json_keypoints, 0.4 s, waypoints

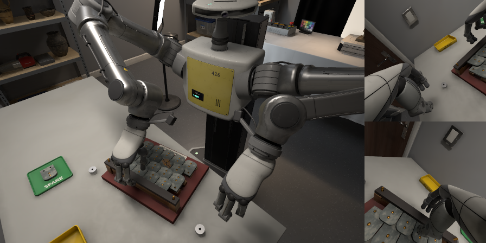R 578 56 83, 0 1 -100, 99 11 0, 40, tips 14 20 134, 26 76 135, 7 76 135, -11 44 71. L 512 327 128, 0 0 -100, -100 5 0, 35, tips 14 -25 134, 26 -76 135, 7 -77 135, -11 -44 71. Base. Camera 771 408 589, -58 -50 -64, -63 78 -4
{"right": {"points": [578.6, 55.2, 202.9, 548.8, 52.9, 82.9, 608.1, 59.5, 82.9], "thumb": [13.6, 20.5, 134.4], "index": [25.9, 76.2, 135.1], "middle": [7.2, 76.4, 135.4], "ring": [-10.7, 43.8, 71.2]}, "left": {"points": [511.8, 327.8, 247.6, 484.0, 329.0, 127.6, 539.1, 326.0, 127.5], "thumb": [14.4, -25.2, 134.1], "index": [25.6, -76.3, 135.2], "middle": [7.1, -76.8, 135.3], "ring": [-10.8, -43.7, 71.2]}, "base": [0.0, 0.0, 0.000]}

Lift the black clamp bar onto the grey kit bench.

{"right": {"points": [589.0, -22.6, 215.8, 561.2, -24.5, 95.8, 616.5, -18.3, 95.8], "thumb": [14.6, 24.5, 134.4], "index": [25.9, 76.3, 135.1], "middle": [7.2, 76.3, 135.4], "ring": [-10.7, 43.9, 70.9]}, "left": {"points": [554.4, 208.0, 232.1, 527.6, 205.2, 112.1, 582.2, 209.9, 112.2], "thumb": [14.4, -25.3, 134.1], "index": [25.5, -75.6, 135.2], "middle": [6.6, -76.7, 135.3], "ring": [-10.8, -43.7, 71.3]}, "base": [0.0, 0.1, 0.000]}
